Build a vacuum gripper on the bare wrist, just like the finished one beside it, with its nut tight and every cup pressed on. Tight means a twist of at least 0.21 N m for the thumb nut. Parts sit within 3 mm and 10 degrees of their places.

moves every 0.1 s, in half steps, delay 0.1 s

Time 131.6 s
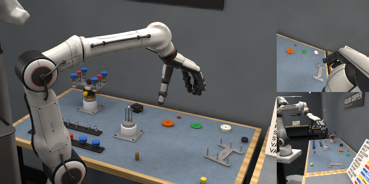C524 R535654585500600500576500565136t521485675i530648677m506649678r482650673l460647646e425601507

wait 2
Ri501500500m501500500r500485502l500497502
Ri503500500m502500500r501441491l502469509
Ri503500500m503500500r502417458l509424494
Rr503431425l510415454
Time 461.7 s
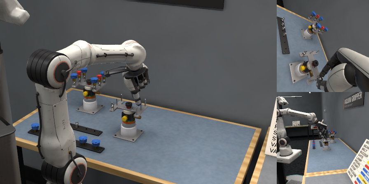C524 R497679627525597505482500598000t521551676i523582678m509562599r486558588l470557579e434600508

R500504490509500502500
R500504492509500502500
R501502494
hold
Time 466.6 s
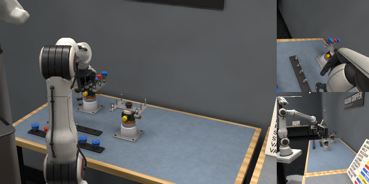C524 R431696654502600499490502599012t521542676i522590677m509562606r486557594l470556584e438600525

R483576509503500504500
R492562501
R500552498
R502550498502502502500
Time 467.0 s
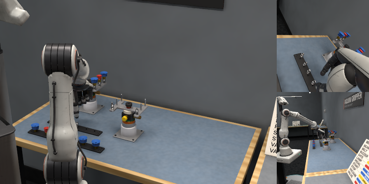C524 R427712656500600499490501599012t521542676i522590677m509562606r486557594l470556584e438602533

R502538498
R504524497
R504510497
hold
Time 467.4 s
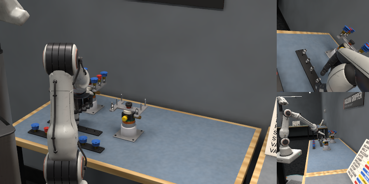C524 R427720656500600500491500600012t521542676i522590677m509562606r486557594l470556584e438602535

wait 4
R502498498
hold
hold
hold
R500506498
R500512498
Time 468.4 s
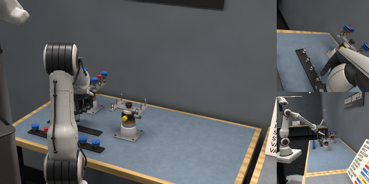C524 R427720656500600500491500600012t521542676i522590677m509562606r486557594l470556584e438602536

R500516498
R500514498
R500508498
hold
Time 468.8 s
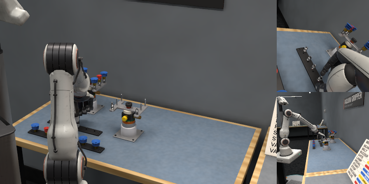C524 R427723656500600500491500600012t521542676i522590677m509562606r486557594l470556584e438603537

hold
Rt500502500i500499500
Rt500505501i501494501
Ri501491501
Rt500505500i500496500
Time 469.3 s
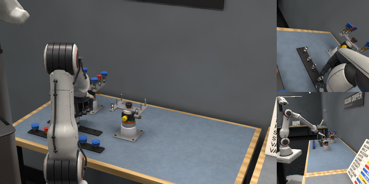C524 R427723656500600500491500600006t521546677i522585679m509562605r486557594l470556584e438603537

Rt500502499i500498499
Rt500505499i500496499m500500498r500501498l500500499
Rt500502500i500499500m499500500r499500500l500499500
Rt500501500m500500499r500500499
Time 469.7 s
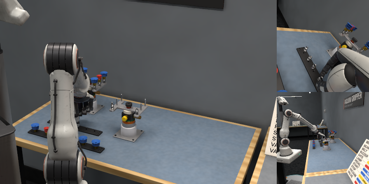C524 R427723656500600500491500600000t522550676i523582678m509562604r486557593l470556584e438603537

Rt500501499i500499499m500500498r500500498l500500498
Rt500503499i500497499m500500496r500501496l501501497
Rm500500496l501501497
Rm500500496r500501497l500501497
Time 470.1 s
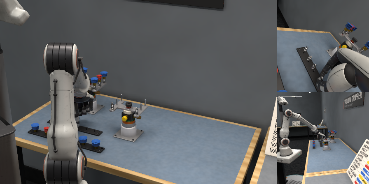C524 R427723656500600500491500600000t521550676i523581678m509562601r486558590l470556581e438603537

hold
Rr500500498
hold
hold
R500492498
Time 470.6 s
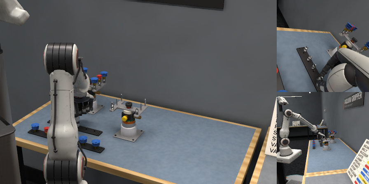C524 R427723656500600500491500600000t521550676i523581678m509562599r486558588l470557579e438603537

R502484498
R502472498
R504462497
R511448496
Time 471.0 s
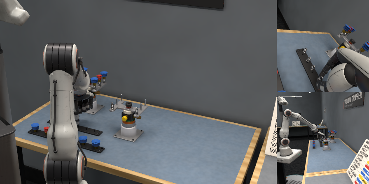C524 R427718656500600500491500600000t521550676i523581678m509562599r486558588l470557579e438602534

R519436492
R531420490
R539408489
R542402486
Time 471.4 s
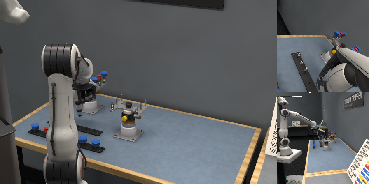C524 R433702655500600501491499600000t521550676i523581678m509562599r486558588l470557579e439600525

R540402486
R543406490
R553410490
R570430485
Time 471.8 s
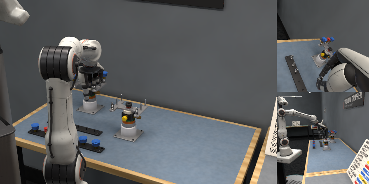C524 R441684653500600501491499600000t521550676i523581678m509562599r486558588l470557579e439600519

R588448481
R600472477500500500500
R603490477
R607500474500500500500
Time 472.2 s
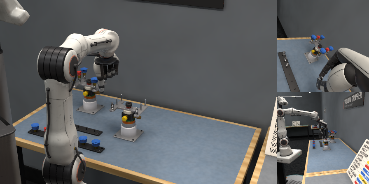C524 R463674648499600501491499600000t521550676i523581678m509562599r486558588l470557579e439600517

R607502474
R606500470502500498500
R606500470502500498500
R606502470
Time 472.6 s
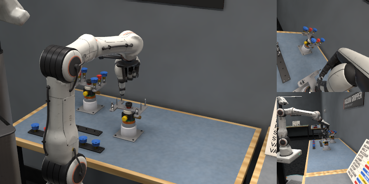C524 R486674642499600503490497599000t521550676i523581678m509562599r486558588l470557579e442600520

R598506471500500500500
R569514479
R537522489
R511522496
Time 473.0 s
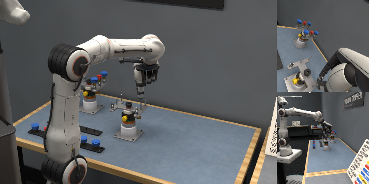C524 R502678638498600503490497599000t521550676i523581678m509562599r486558588l470557579e446601524

R502516498
hold
hold
hold
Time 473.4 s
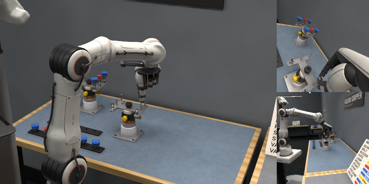C524 R502680638499600503490497599000t521550676i523581678m509562599r486558588l470557579e446601525

R501500496
R503502493
R503504493
R503504493
hold
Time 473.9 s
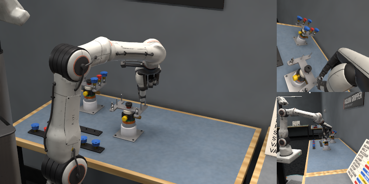C524 R503681637499600503490497599000t521550676i523581678m509562599r486558588l470557579e446601524

hold
hold
R500500498
R500504498
R499508496
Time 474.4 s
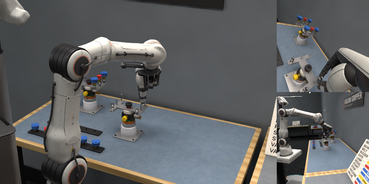C524 R503681637499600503490497599000t521550676i523581678m509562599r486558588l470557579e446601524

R499508496
R499508496
R500508498i500499500m500500499
R500508498
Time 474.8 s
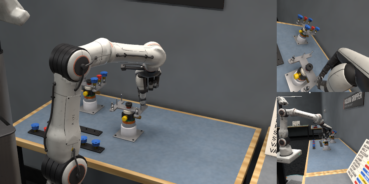C524 R503684637499600503490497599000t521552676i523581677m509562599r486558587l470557579e447601524

R502506498
hold
hold
hold
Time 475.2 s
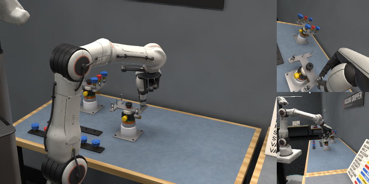C524 R503685637499600503490497599000t522552676i523581678m509562598r486558587l470557579e447601525

hold
Rt500499500i500499500
Ri500501500
Rt500498500i500502500
Rt500497500i500503500
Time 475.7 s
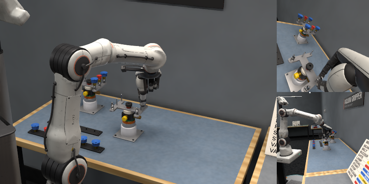C524 R503685637499600503490497599000t521551676i523582678m509562598r486558587l470557579e447601525

Rt500497500i499504500
Rt500493500i499507500m500500503r500500503l500499503
Ri499507500m500499505r500499505l500499504
Rm500499505l500499504
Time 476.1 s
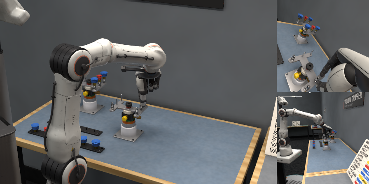C524 R503685637499600503490497599010t521544676i522589678m509562601r486557590l470556582e447601525

Rt500498500m500500503r500500503
Rm500501502
Rt500499501r500500501l500500501
Rm500500501
Rm500500501
hold
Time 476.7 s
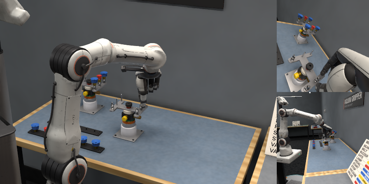C524 R503685637499600503490497599013t521542677i522591678m509562605r486557593l470555585e447601525

R500494498
R498484498
R496470499
R496458499
R476460504
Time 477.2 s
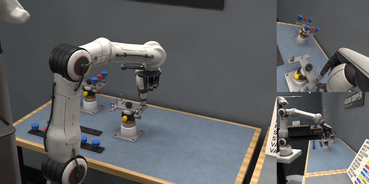C524 R503681637499600503490497599013t521542677i522591678m509562605r486557593l470555585e446601524

R439474513
R412488521
R400494523
R397498525498500500500
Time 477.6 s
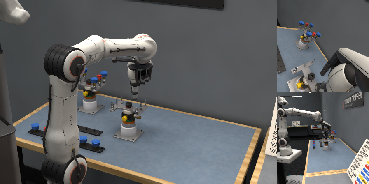C524 R489676640500600503491497600013t521542677i522591678m509562605r486557593l470555585e441600519

R399500527
R400498531500500500500
R396498532
R394500530
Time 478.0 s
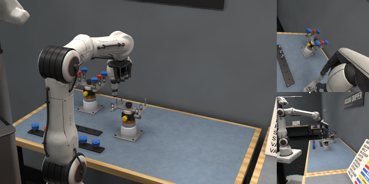C524 R466676647500600501491499600013t521542677i522591678m509562605r486557593l470555585e439600518

R395500528500500502500
R395502528
R399506527500498502500
R403522526500498502500
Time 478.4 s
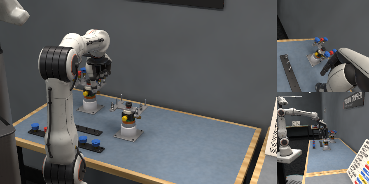C524 R444677654501600500491500600013t521542677i522591678m509562605r486557593l470555585e439600520

R413546523500500502500
R428568516
R441580511
R450586507
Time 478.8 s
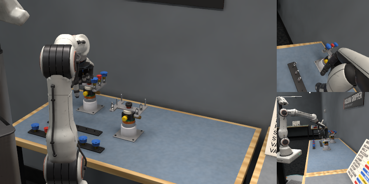C524 R427686659501600499491501600013t521542677i522591678m509562605r486557593l470555585e438600525

R461588507
R469584508
R481572508
R493560503
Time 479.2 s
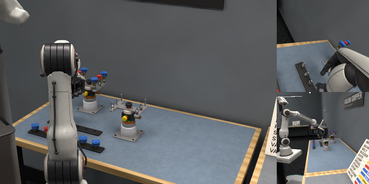C524 R416706661500600499491501600013t521542677i522591678m509562605r486557593l470555585e436602535

R500556500
R504548499
R504534499
R504520497
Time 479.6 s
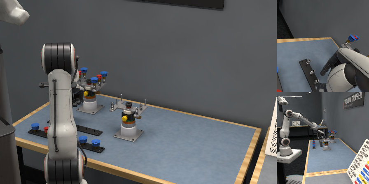C524 R416718662500600500491500600013t521542677i522591678m509562605r486557593l470555585e435604540

R504508497
hold
hold
hold
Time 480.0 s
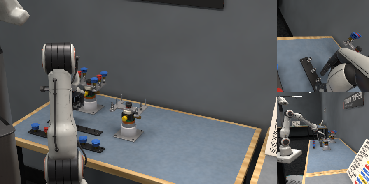C524 R416720662500600500491500600013t521542677i522591678m509562605r486557593l470555585e435604540

R500504498
R498510498
R499514496
R501512496
hold
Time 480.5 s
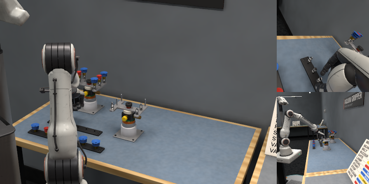C524 R416722662500600500491500600013t521542677i522591678m509562605r486557593l470555585e435604542

R502502498
hold
hold
Rt500504500i500498500
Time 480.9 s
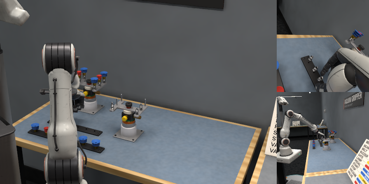C524 R416723662500600500491500600013t521542677i522591678m509562605r486557593l470555585e435604542

Rt500506500i501493500
Ri501491501
Rt500505500i500496500
Rt500502499i500499499
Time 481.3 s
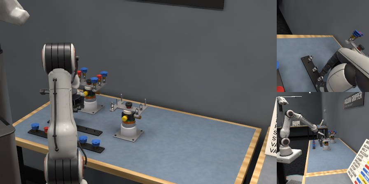C524 R416723662500600500491500600003t521548677i522583679m509562605r486557593l470555585e435604542

Rt500505499i500497499m500500498r500500498l500500498
Rt500502500i500498500m500499500r500500501l501500500
Rt500501500i500499500m500500499r499500500
Rt500501499m500500498r500501498l500501498
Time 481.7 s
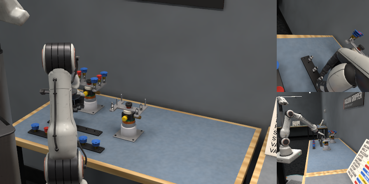C524 R416723662500600500491500600001t521550677i522583678m509562605r486557593l470555584e435604542

Rt500504499i500497499m500500496r500500496
Rm500500496r500500496l500500497
Rm500500496r500501497l500500497
hold
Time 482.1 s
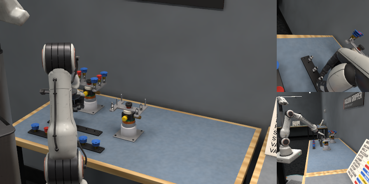C524 R416723662500600500491500600000t521551676i523582678m509562600r486558589l470556581e435604542

hold
R500490498r500500499
R500482498
R500474500
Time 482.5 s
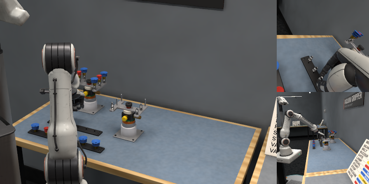C524 R416721662500600500491500600000t521551676i523582678m509562599r486558587l470556579e435604541

R500466500
R509450496
R523434494
R537420493
